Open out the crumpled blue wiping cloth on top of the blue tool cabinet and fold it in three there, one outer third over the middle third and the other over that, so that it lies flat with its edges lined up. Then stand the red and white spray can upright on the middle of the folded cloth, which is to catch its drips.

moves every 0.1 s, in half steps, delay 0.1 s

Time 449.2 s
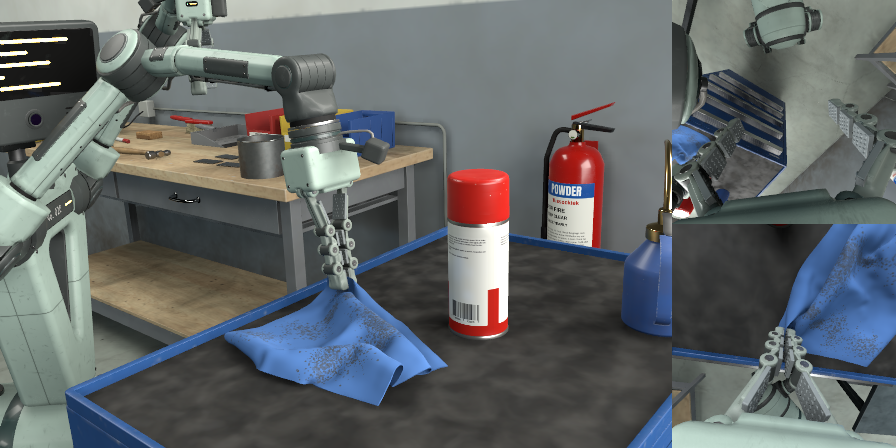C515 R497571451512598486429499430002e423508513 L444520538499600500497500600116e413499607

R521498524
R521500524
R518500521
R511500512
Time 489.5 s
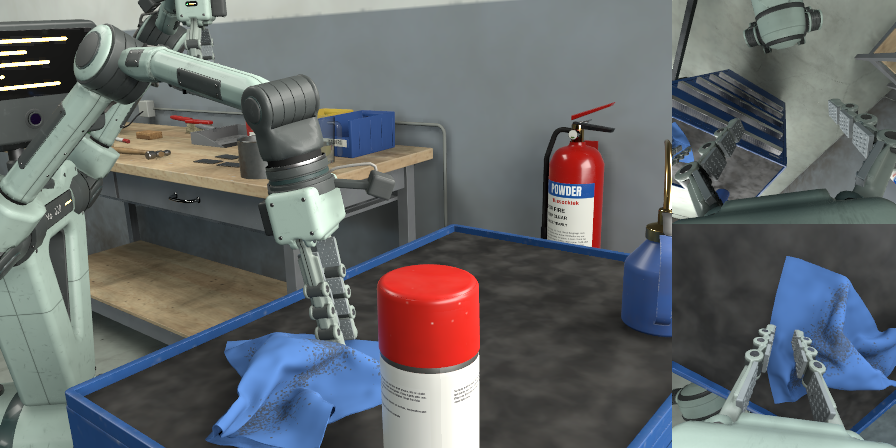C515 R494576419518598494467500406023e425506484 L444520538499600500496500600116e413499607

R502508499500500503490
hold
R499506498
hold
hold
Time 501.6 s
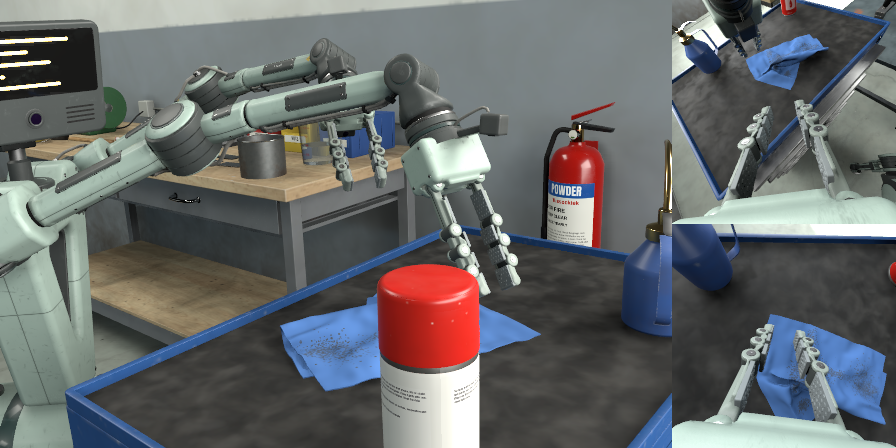C515 R536566426527583451413499451032e443533490 L505552486515560422402500481035e437527594

R505504490 L509546431486486496500
R503506495 L507546430488486495500
R502506496 L506544431489486496500
R502508499 L506542434489488496500
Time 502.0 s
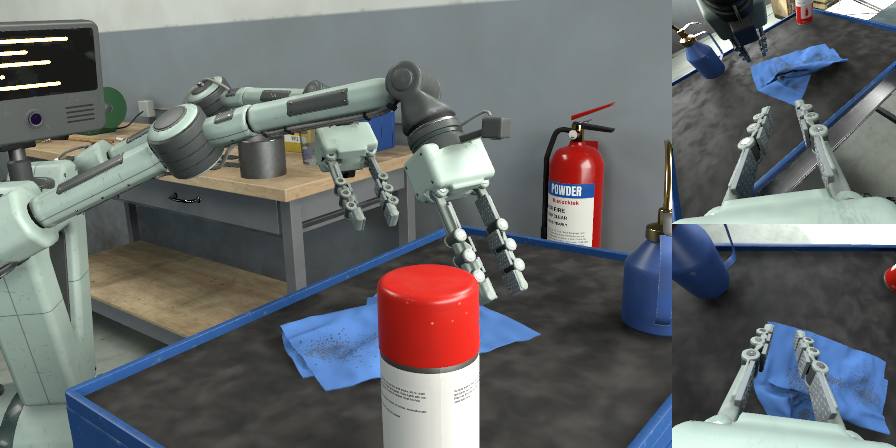C515 R537566424528582449413499451032e444534489 L507561473524553418404499472035e439531589

R500508497 L504532446
R500508497 L500518460499498498500
R500508497 L499510469
R502508496 L499510469
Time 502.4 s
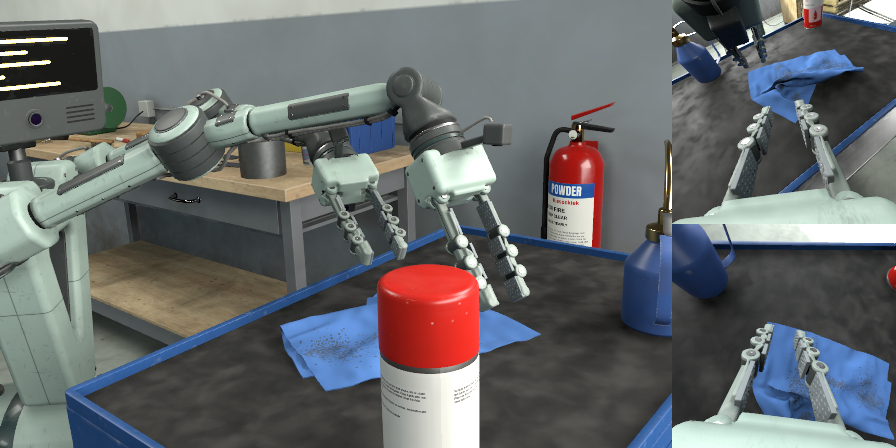C515 R537568423528582449413500451032e444534489 L508568460529548417406499467035e439536578

R502510496 L501510467
R502510496 L501512467
R502508499 L499512469
R503506497 L501510470
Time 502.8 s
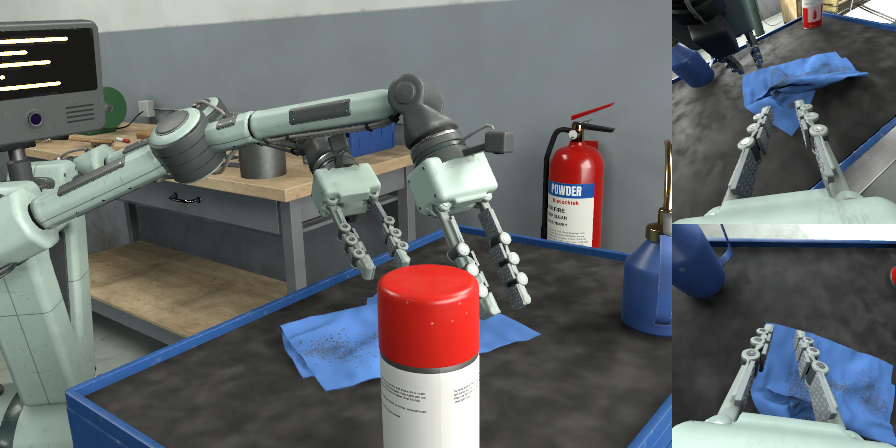C515 R538570422528582449413500451032e445535489 L508570453529548417406499467035e438541570

R502504499 L500506482
hold
hold
hold
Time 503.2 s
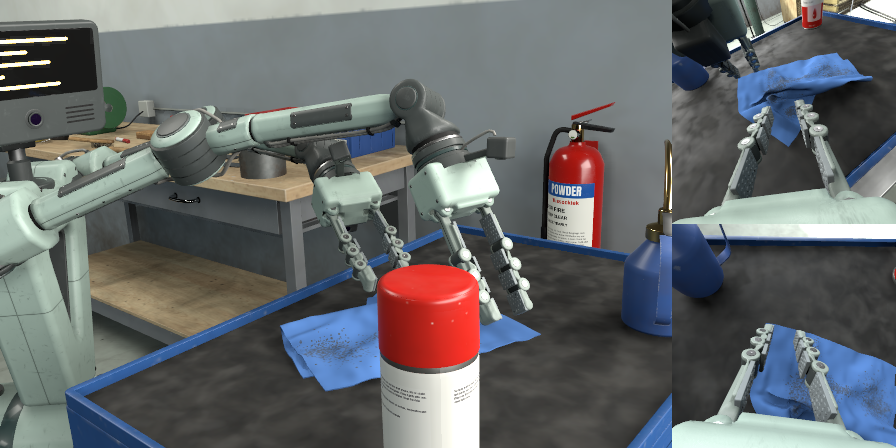C515 R538571422528582449413500451032e445536489 L508571450529548417406499467035e438542567

hold
R502504499 L500506503
R504508499 L500510506
R507512499 L502512506
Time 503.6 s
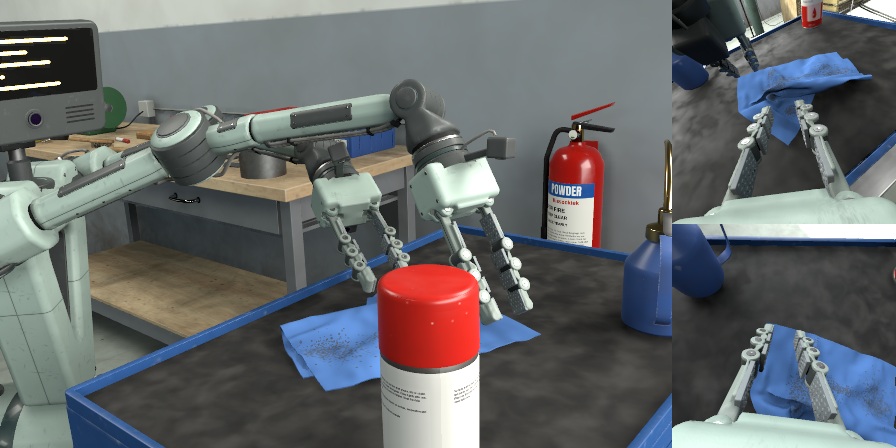C515 R538572422528582449413500451032e445536488 L508572450529548417406499466035e438542568

R507512499 L502512506
R504510499 L501512507
R504508499 L500510506
R504504499 L500506503
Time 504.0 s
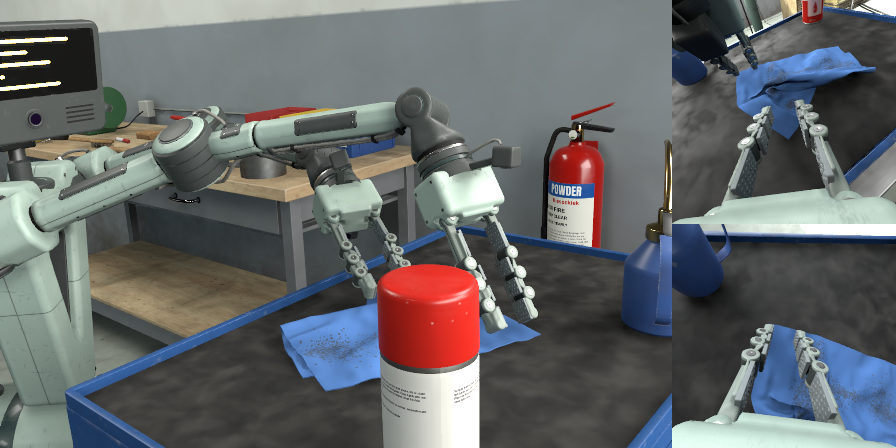C515 R540574422528582449413499451032e446538487 L508575452529548417406499466035e439543570

R502502499
hold
L500500500
hold
R500504500 L500504500
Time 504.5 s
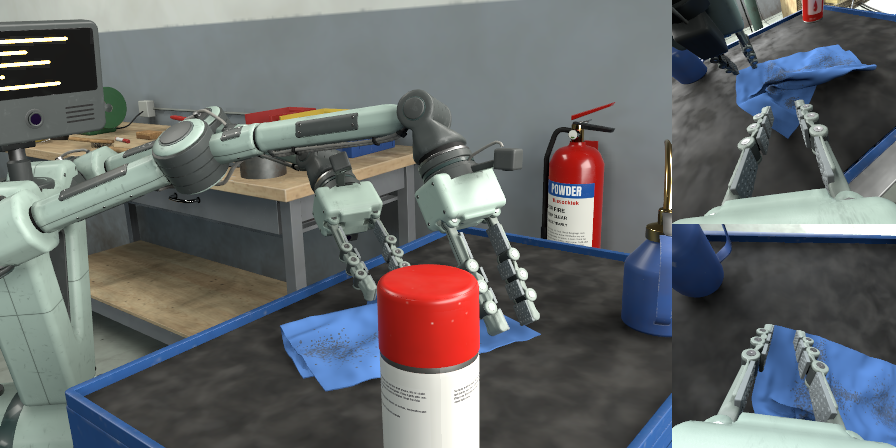C515 R540574422528582449413500451032e446538487 L508575452529548417406499466035e439543570

R500506500 L500506500
R501508502 L500506500
R500506500 L500506500
R500506500
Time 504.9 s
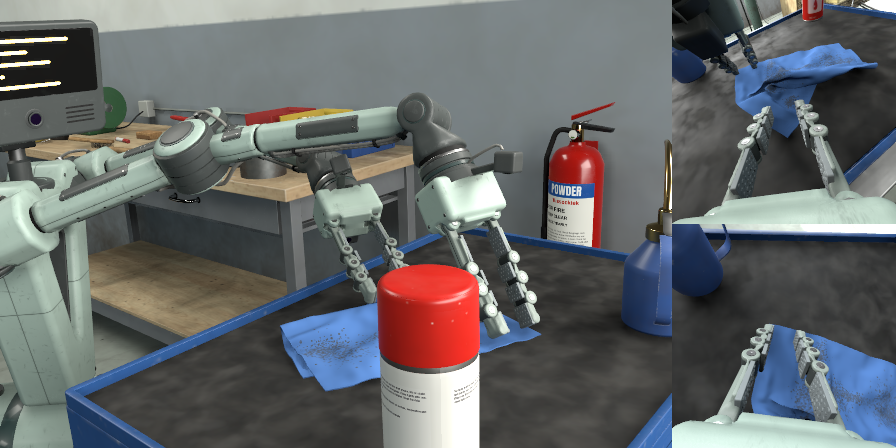C515 R540575422528581449413500451032e446539487 L508576452529548417406499467035e439543570

L500504500
hold
L500502500500500500500
hold
R500506500500500500490 L502502499500500500490
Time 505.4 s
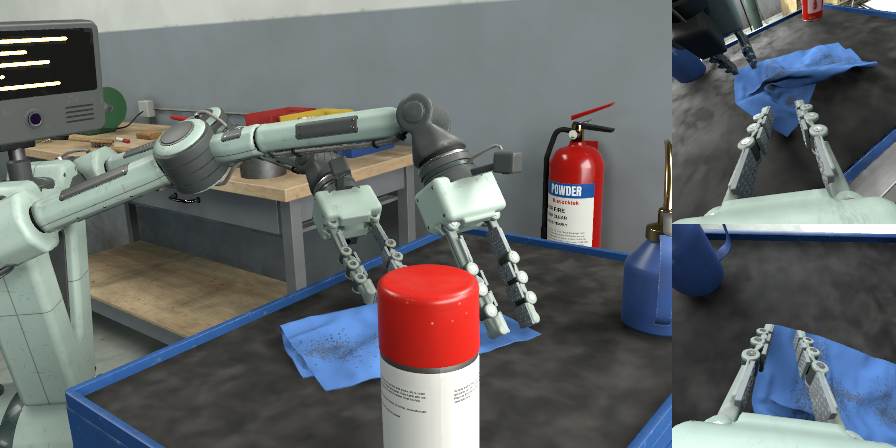C515 R540575422528581449413500451032e446539487 L508576452529548417406500466035e439543570

R500506500500500500490 L502504499500500500490
R500508500501500502490 L500504500500500500490
hold
R500508497501500502490 L502504499501500502490
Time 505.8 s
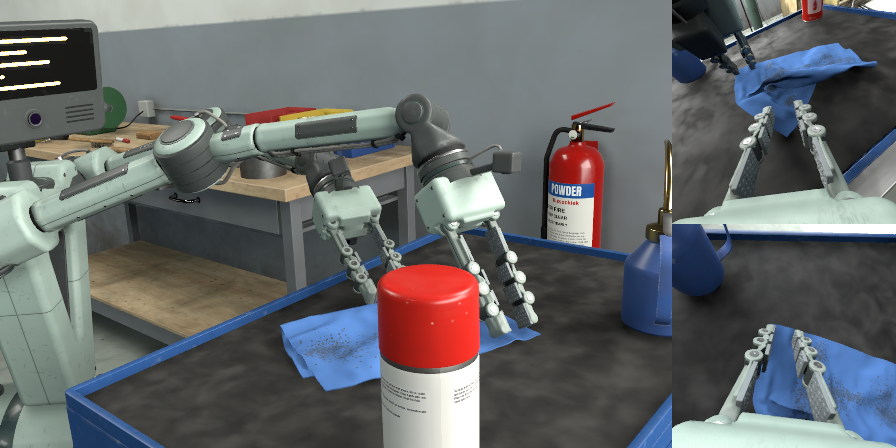C515 R540575422529581449413500451022e446539488 L508576452529547417406500466025e439543571

R500508497501500502490 L502504499501500502490
R500508497501500502490
R500508497500500500490
hold
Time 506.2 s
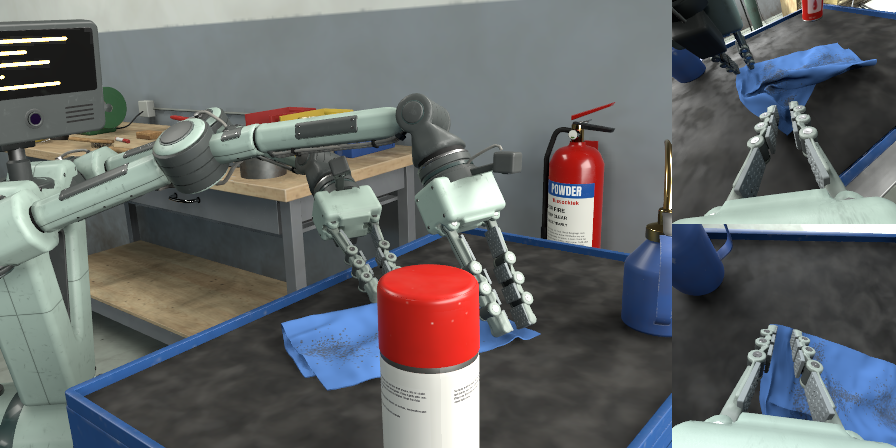C515 R540575422529581449413500451017e446538488 L508577452529548417406499466015e439543570

hold
hold
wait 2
R500506500500500503494 L502504499500500500493
R500508500500500503494 L502504499500500500493
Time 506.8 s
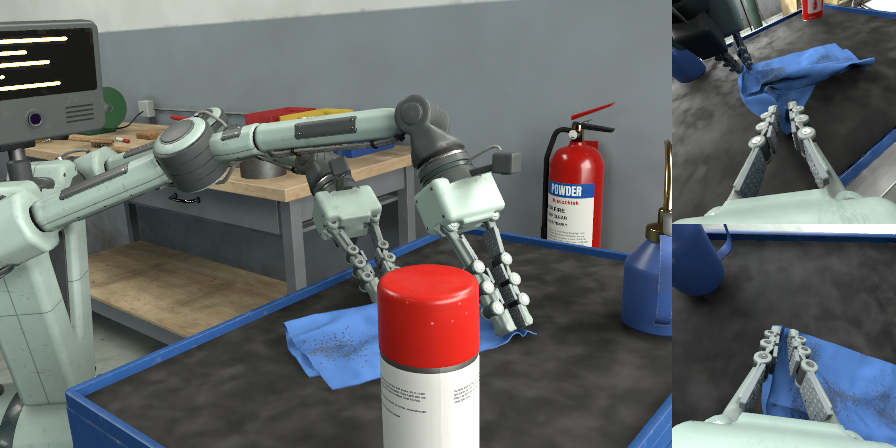C515 R540576422529581449413500450007e446539488 L508577452529548417406500466015e439543570

L500504500500500500493
R500506497
L502504499501500502494
hold
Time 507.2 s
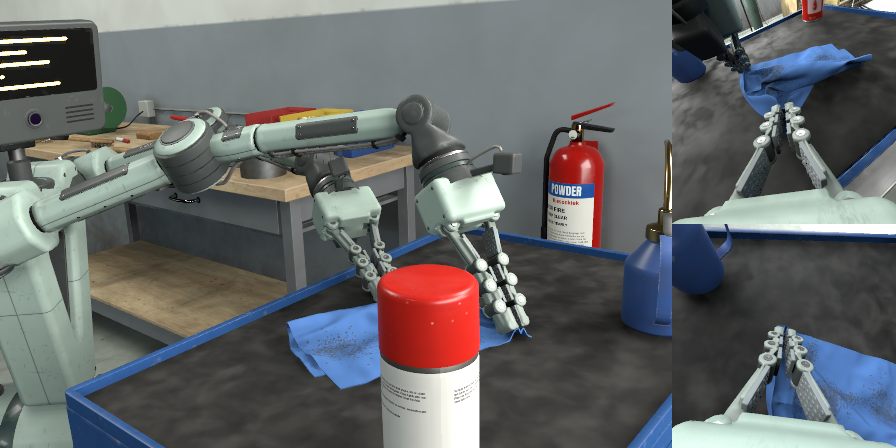C515 R540576422528581449413499450004e446539488 L508577452529548417406499466002e439543570

hold
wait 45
R499490496499500498500 L501488504500502500500
R496474493 L499472508499504498500
R496462493496498498495 L499460511497504500500
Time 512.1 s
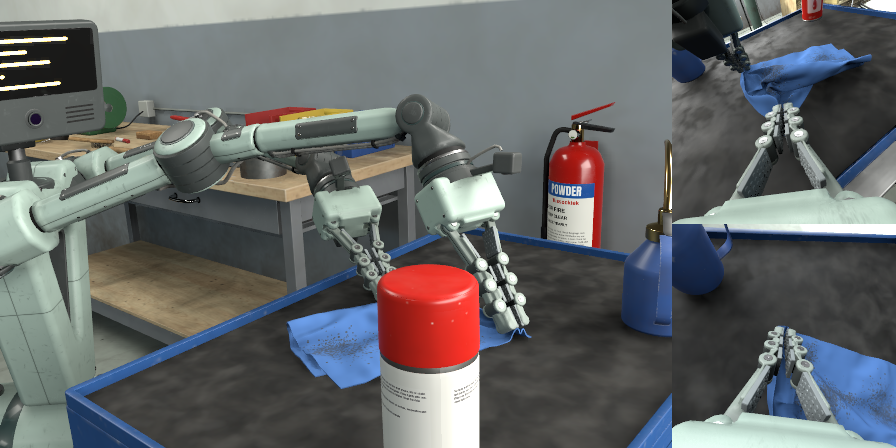C515 R540574421529581449413500450003e445537488 L508575452528548417405499467002e439543571

R495458494495498497500 L498458510497504500500
R488460489495498497500 L493460504496504498500
R477456483495496497500 L486458496493504498500e494478508
R470456481495496497500 L483456493493502498500e492476507
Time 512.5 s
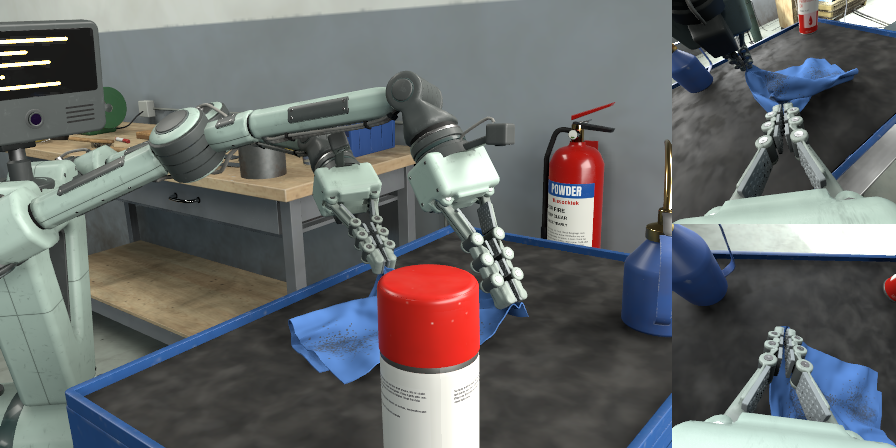C515 R538565419531578446414499449003e443532491 L507566454526545415405499470002e439539574

R471456483493498495500 L483454493493502498500
R476456484493498495500 L483456493493504498500
R474456483493496498500 L482456492493504498500
R473456481493496498500e479466510 L479454492493502498500
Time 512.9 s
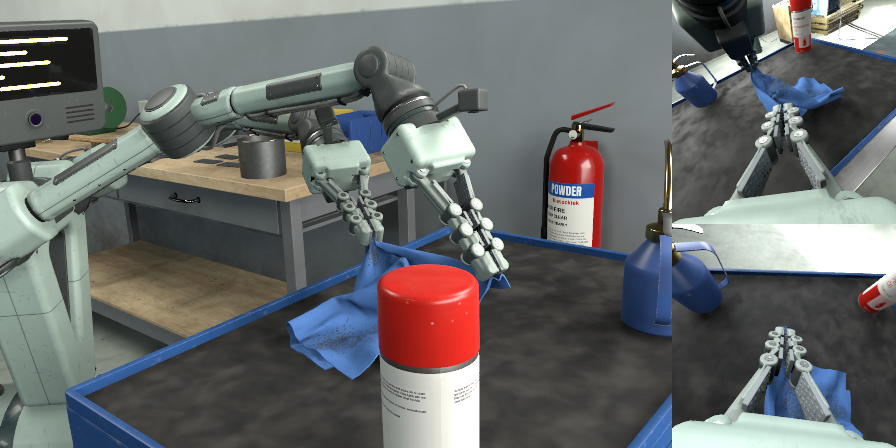C515 R531555415536575444416500446002e439525496 L503556452525540412404499472002e438535575

R473454481495496497500 L481456493493502498500
R474454483495496497500 L482456495492504497500
R474456483495498497500 L482458492492504497500
R471462483495500497500 L478462487492502499500
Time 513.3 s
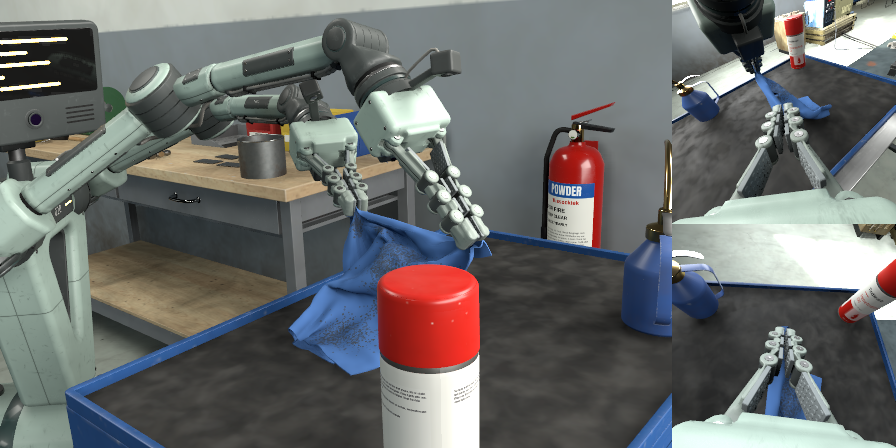C515 R525545411539571442417499444002e435518498 L499546450524534409403500474002e437532576

R472464480 L471466483490502498500
R470464478 L470466481490502498500
R470464478500500500500 L470466481490502498500
R470464478 L470466481490502498500
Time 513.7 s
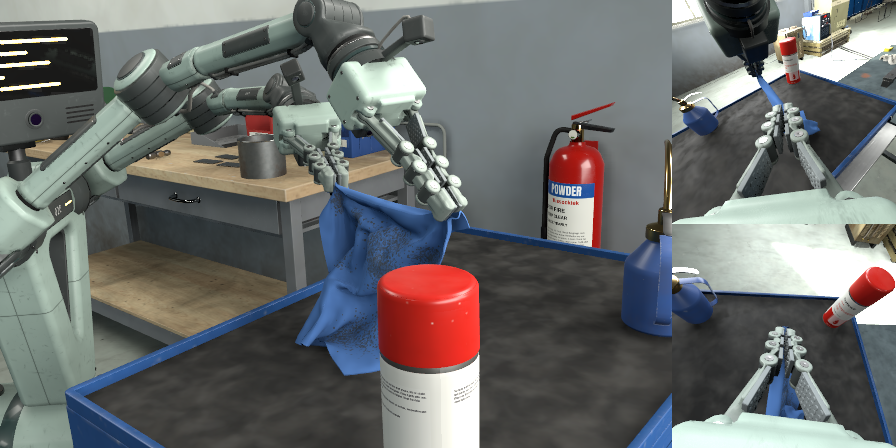C515 R519537407540570440417499444002e431513497 L493538447523528407403499476002e436530577

R470464481499500498500 L471466483490502498500
R472466480 L471466483490502498500
R473466481497500500500 L470466481490502498500
R472466480 L470466481490502498500
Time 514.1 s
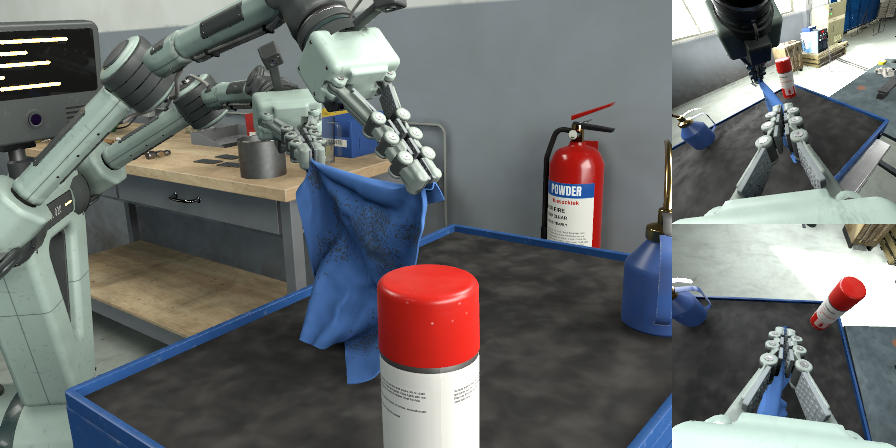C515 R512529402541569440417500444002e428509496 L486530443522520405403499477002e434527576

R470466478499500498500 L470466481490502498500
R470464478499500498500 L470466481490500498500
R472466480 L470466481492500497500
R476470484 L476472484495502497500
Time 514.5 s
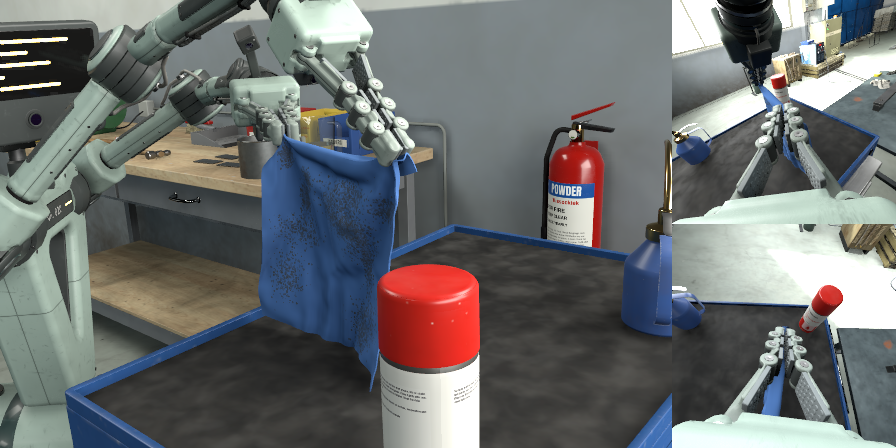C515 R506521398541568439417500444002e424505493 L480523438522513403403499478002e432524575

R481476487 L481476487497502500500
R482478486 L484478488
R482480486 L484480488
R488488492 L489488494
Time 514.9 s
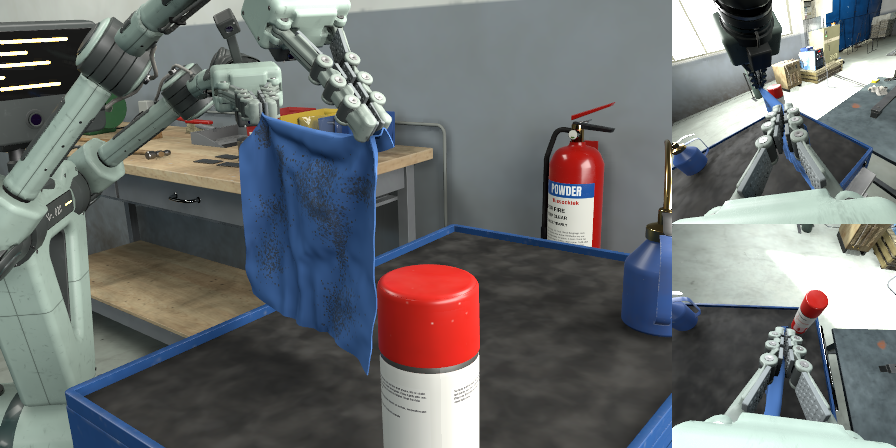C515 R501515395541568439417500444002e422503491 L475517435521511403402499478002e430522572

hold
L501500502
hold
hold
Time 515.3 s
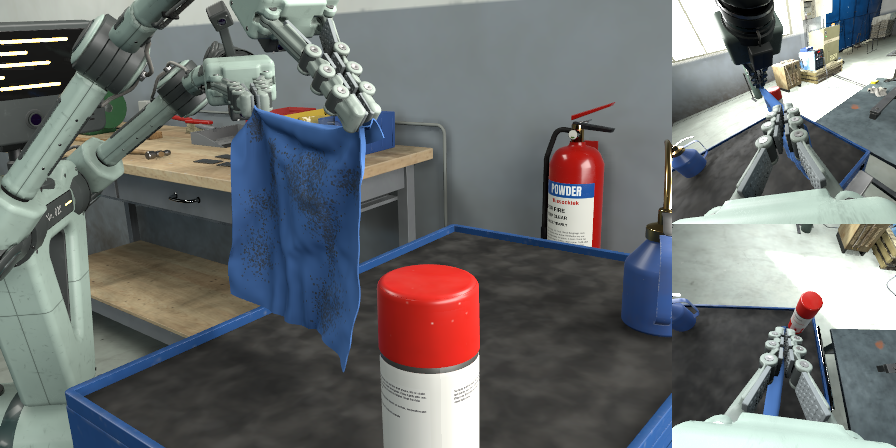C515 R500515394541568439417500444002e422503491 L475516435521511403402499478002e429521572

hold
hold
hold
hold
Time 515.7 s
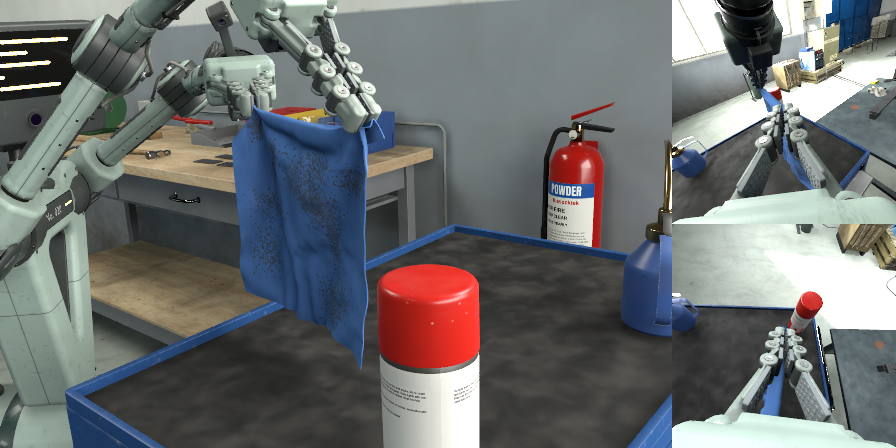C515 R500515394541568439417500444002e422503491 L474516434521511403402499478002e429521572

hold
hold
hold
L500500500
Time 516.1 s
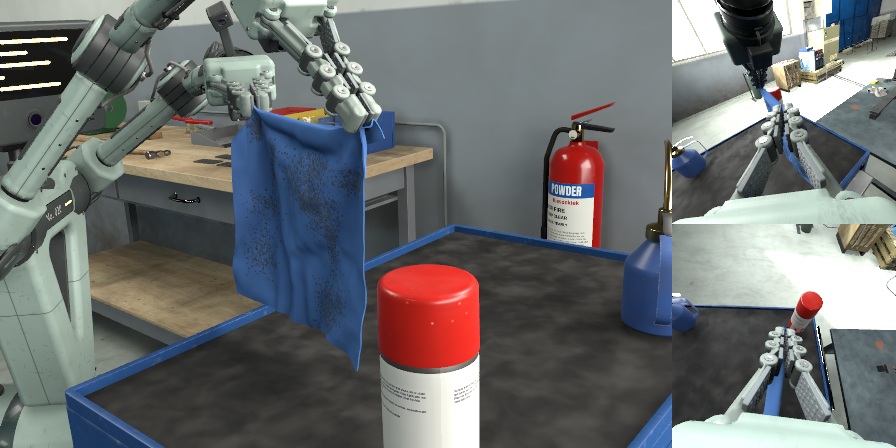C515 R500515394541568439417500444002e422503491 L474516434521511403402499478002e429521572

hold
hold
hold
hold
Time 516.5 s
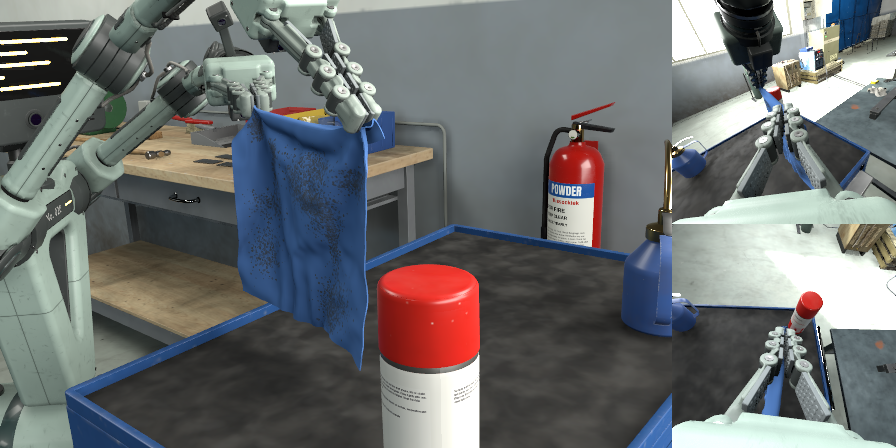C515 R500515394541568439417500444002e422503491 L474516434521511403402499478002e429521572

hold
hold
hold
hold
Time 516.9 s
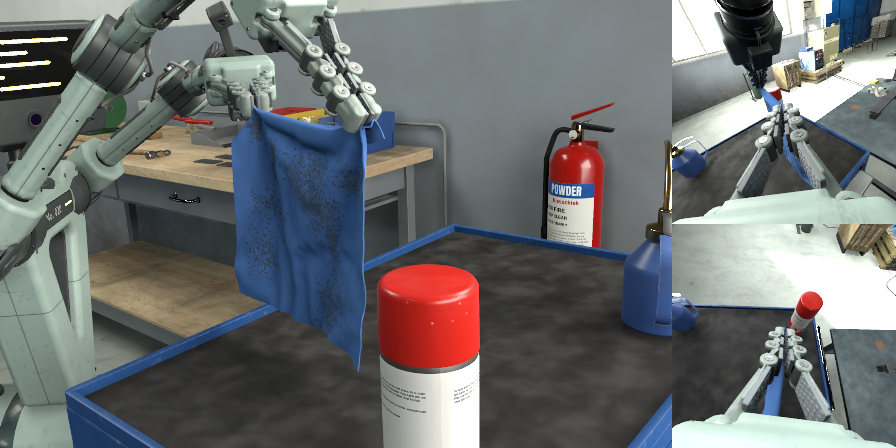C515 R500515394541568439417500444002e422503491 L474516434521511403402499478002e429521572

hold
hold
hold
hold
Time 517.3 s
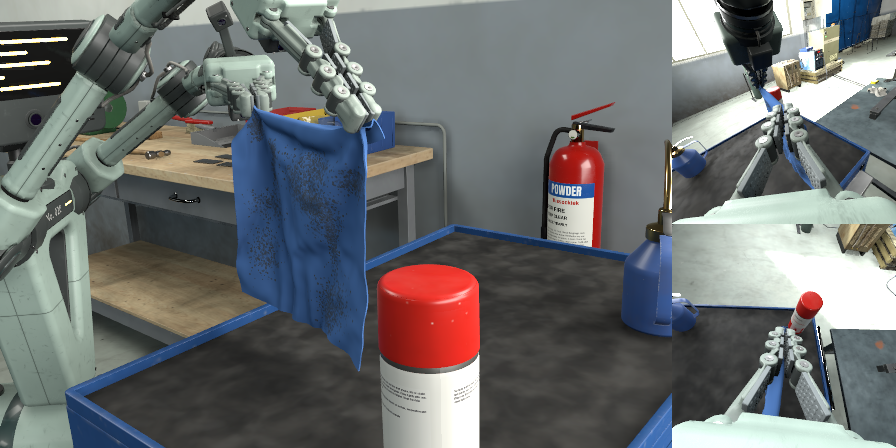C515 R500515394541568439417500444002e422503491 L474516434521511403402499478002e429521572

hold
hold
hold
hold
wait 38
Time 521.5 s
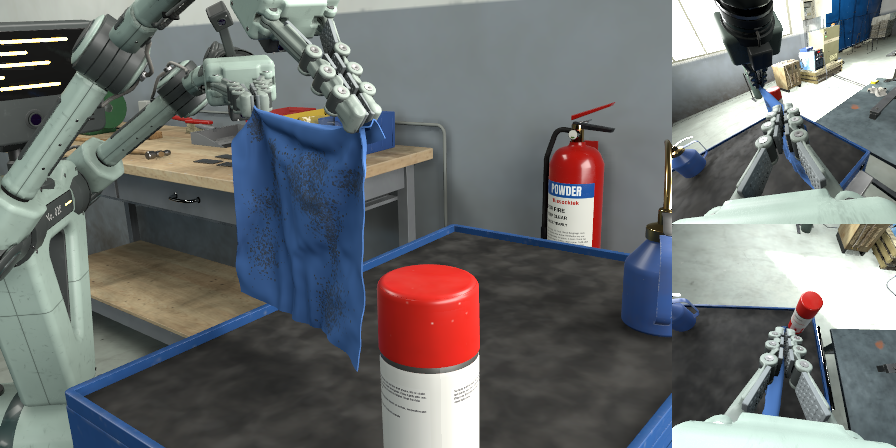C515 R500515394541568439417500444002e422503491 L474516434521511403402499478002e429521572

hold
hold
hold
hold
hold
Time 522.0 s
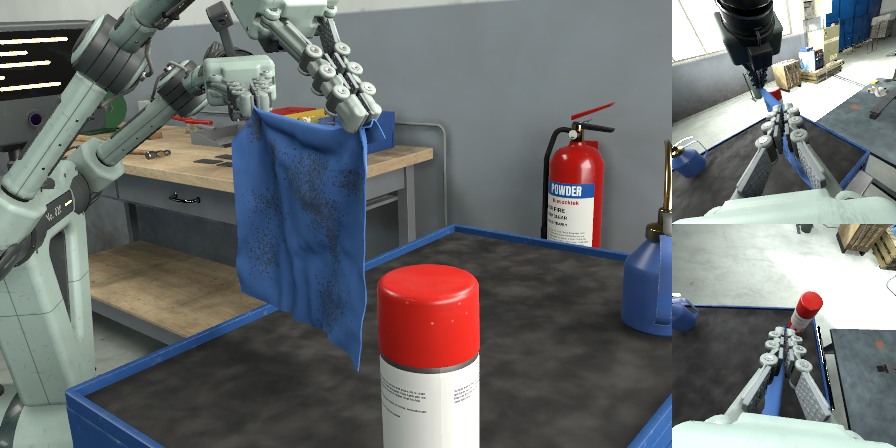C515 R500515394541568439417500444002e422503491 L474516434521511403402499478002e429521572

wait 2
R500502500 L500502500
R500514500 L500514500
R500528500 L500528500503500500500
R502534499501500502500e499498508 L500534500
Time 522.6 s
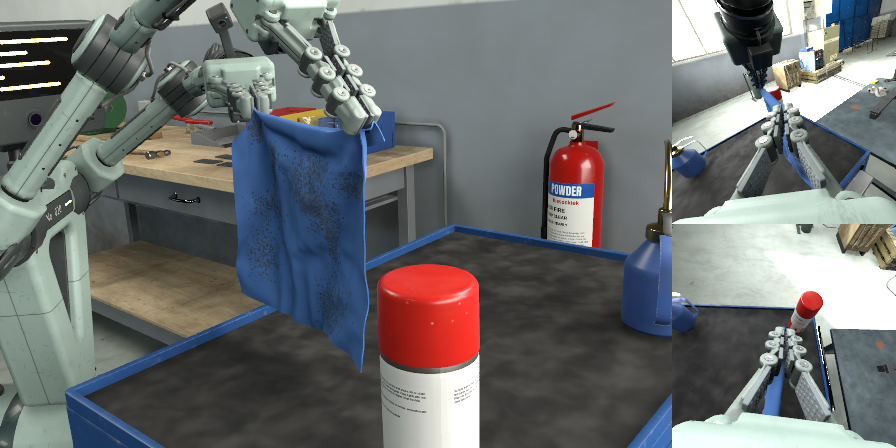C515 R500517394541568439417500444002e422503492 L474519434521512403402499478002e430522572

R503534500 L501532502503500500500
R509530508501500502500 L512530508504500502500
R520528517503500503500 L523528517504500502500
R528528520 L530528522504500502500
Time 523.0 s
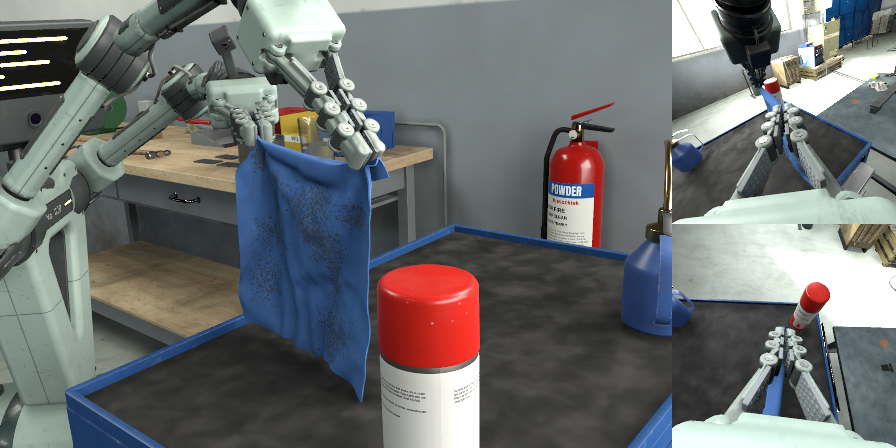C515 R502524395540569440417499444002e423504494 L476526435521514403402499478002e432524574

R530528519503500500500 L527528519504500502500
R526526517 L526526517506500500500
R524526516 L526524517506500500500
R526526517501498502500 L526524517504500502500
